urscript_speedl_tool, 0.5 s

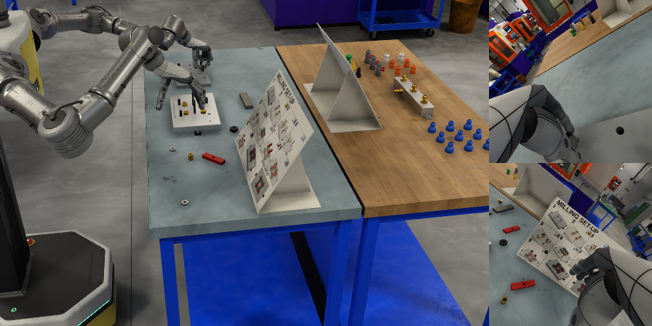R -188 775 1525, 0 100 0, 99 0 17, 104, tips 9 -10 133, 25 112 135, 7 113 135, -11 113 131. L -177 1004 2320, 4 100 3, -87 5 -49, 0, tips 18 -41 123, 19 -62 125, 6 -47 80, -10 -43 71. Base. Camera 1035, 0 54 84, 100 0 0

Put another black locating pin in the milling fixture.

speedl(in_tool([0.000, 0.000, 0.000, 0.00, 0.00, 0.00]), a=5) # right
rq_move(0) # right
set_thumb([0.000, 0.000, 0.000]) # right
set_index([0.000, 0.000, 0.000]) # right
set_middle([0.000, 0.000, 0.000]) # right
set_ring([0.000, 0.000, 0.000]) # right
speedl(in_tool([0.002, 0.001, -0.032, 0.00, 0.00, 0.00]), a=5) # left
rq_move(255) # left
set_thumb([0.000, 0.000, 0.000]) # left
set_index([0.000, 0.000, 0.000]) # left
set_middle([0.001, 0.001, -0.010]) # left
set_ring([0.000, -0.001, -0.009]) # left
set_base([0.000, 0.000, 0.000])
